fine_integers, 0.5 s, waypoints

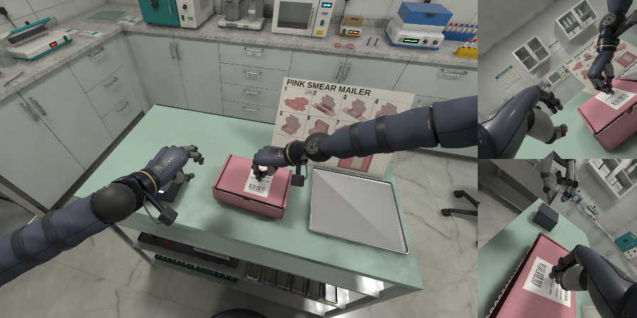R 531 -67 966, 6 13 -99, 41 90 14, 0, tips 15 55 119, 23 45 123, 5 42 120, -10 43 56, -22 42 51. L 493 123 1059, 50 -28 -82, -72 40 -57, 28, tips 15 -25 125, 24 -68 126, 6 -69 125, -10 -40 66, -22 -39 59. Base. Head 0 49. Camera 127 1 1515, 66 0 -75, 0 -100 0
53089,-6703,96623,6527,30300,2172,0,1500,5547,11905,2259,4488,12277,525,4231,12007,-997,4305,5625,-2189,4194,5088,49299,12304,105897,-13886,23664,-7476,2845,1506,-2482,12453,2387,-6803,12565,630,-6852,12520,-985,-4011,6563,-2170,-3929,5923,0,0,0,17,8537

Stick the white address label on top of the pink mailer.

53109,-6655,94656,6517,30313,2183,0,2049,8030,10179,1844,3176,11557,443,3236,11361,-1011,4317,5690,-2154,4200,5135,49356,12277,105866,-13872,23661,-7483,2850,1500,-2501,12451,2386,-6807,12563,628,-6851,12578,-989,-4005,6546,-2153,-3930,5927,5,2,1,26,8518
